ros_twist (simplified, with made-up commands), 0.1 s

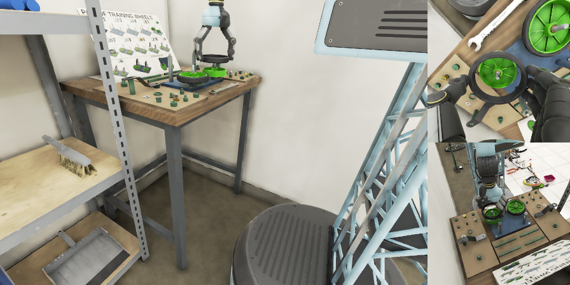R 596 -250 913, 0 0 -100, 72 69 0, 120, tips 0 -74 176, 30 63 178, 0 69 178, -30 63 178. Base. Camera 146 586 1012, 40 -78 -49, -88 -48 3

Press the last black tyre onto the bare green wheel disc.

twist: {linear: {x: -0.008, y: 0.000, z: -0.062}, angular: {x: 0.00, y: 0.00, z: 0.00}}
gripper: {position: 0.105}
thumb: {thumb_x: 0.000, thumb_y: 0.000, thumb_z: 0.000}
index: {index_x: 0.000, index_y: 0.000, index_z: 0.000}
middle: {middle_x: 0.000, middle_y: 0.000, middle_z: 0.000}
ring: {ring_x: 0.000, ring_y: 0.000, ring_z: 0.000}
cmd_vel: {linear: {x: 0.000, y: 0.000}, angular: {z: 0.00}}
